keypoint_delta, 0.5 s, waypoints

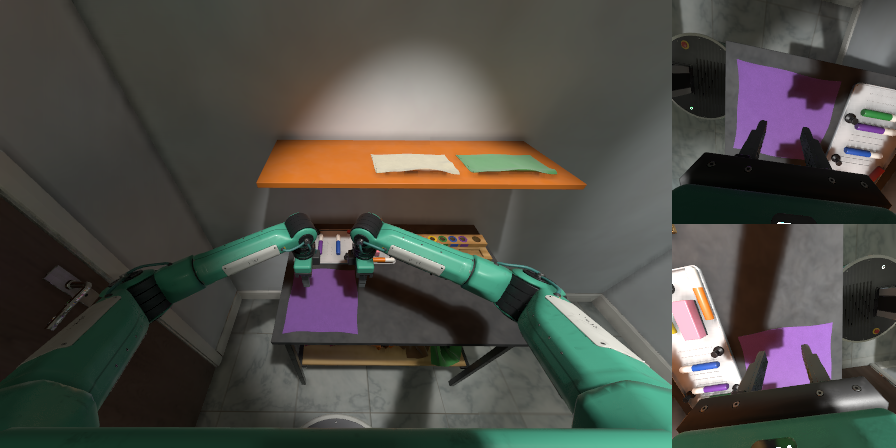R 82 619 415, 0 100 0, 0 0 -100, 50. L -92 621 416, 0 100 0, 0 0 100, 50. Base. Head 0 43. Camera 771, 0 68 73, 100 0 0

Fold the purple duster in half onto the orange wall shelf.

R501500500500500499500500499 L501500500500499499500499499 B500556500 E501500
